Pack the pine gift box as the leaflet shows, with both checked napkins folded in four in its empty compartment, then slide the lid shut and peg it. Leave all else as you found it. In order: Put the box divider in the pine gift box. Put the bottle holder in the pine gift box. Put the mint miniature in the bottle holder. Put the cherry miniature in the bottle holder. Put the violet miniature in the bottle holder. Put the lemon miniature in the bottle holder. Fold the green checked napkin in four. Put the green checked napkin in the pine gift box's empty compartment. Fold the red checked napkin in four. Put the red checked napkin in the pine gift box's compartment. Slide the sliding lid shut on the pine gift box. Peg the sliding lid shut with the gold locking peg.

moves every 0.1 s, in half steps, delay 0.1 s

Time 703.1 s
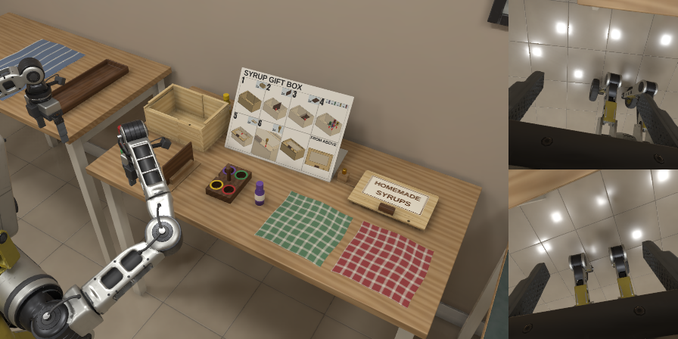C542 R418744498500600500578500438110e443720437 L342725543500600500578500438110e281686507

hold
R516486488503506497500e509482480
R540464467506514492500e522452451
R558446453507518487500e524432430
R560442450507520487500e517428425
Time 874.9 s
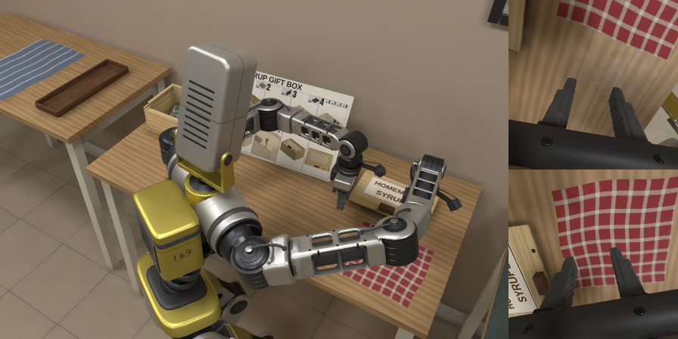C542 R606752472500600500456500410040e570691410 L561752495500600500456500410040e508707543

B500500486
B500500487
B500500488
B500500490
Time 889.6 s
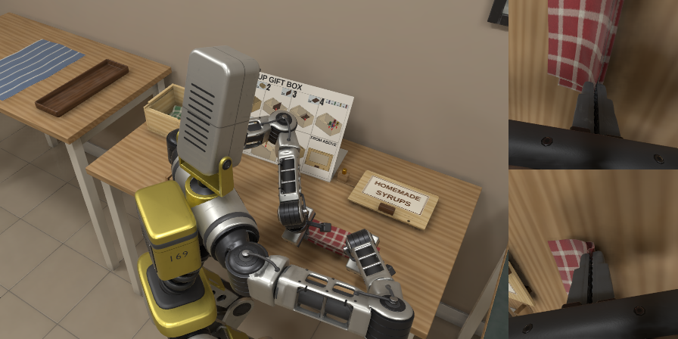C542 R576780462526588541453548426002e561706373 L535780488527587541453549426002e516714536

hold
R503500500
hold
hold
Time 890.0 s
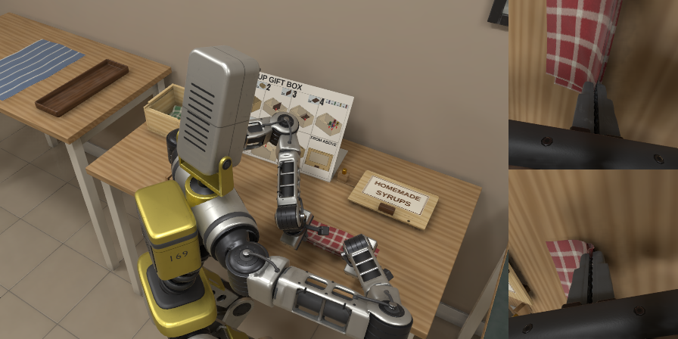C542 R575781462526587542453550427002e560708371 L534781487528587542453550427002e517713533

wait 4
R501500499500500500514 L499500501501498501514
R501500499500500500505 L499500501501498501505e502494496
R501498499500500500494 L500500500500500500497
L501500499e503486497
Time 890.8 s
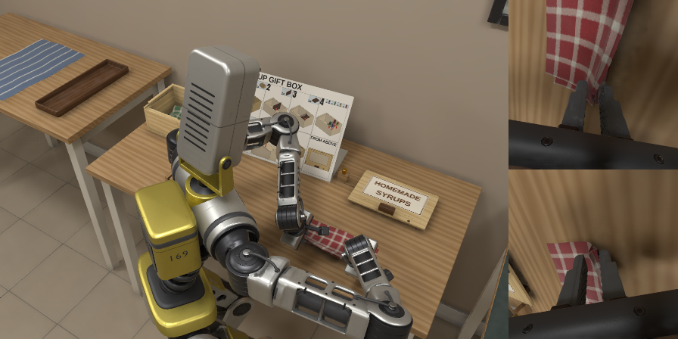C542 R576781461526587542453550427011e560707371 L534781487527586542454550427008e517713533

R499500501
L501498499500500500497
hold
L500500500500500500505
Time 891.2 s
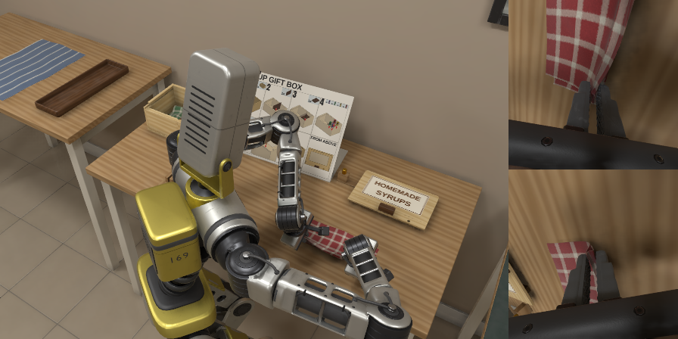C542 R576781461527587542453550427009e560708370 L534781487527586542454550427005e518711532

hold
hold
R500500500500500500506 L500500500499500501505
hold
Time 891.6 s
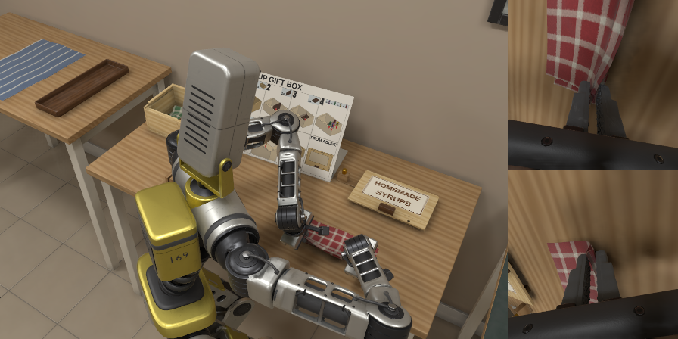C542 R575781461527587542453550427009e560708371 L534781487527586542454550427010e518711532

R500498500
hold
R499498499 L499498499
R496496493 L496496493
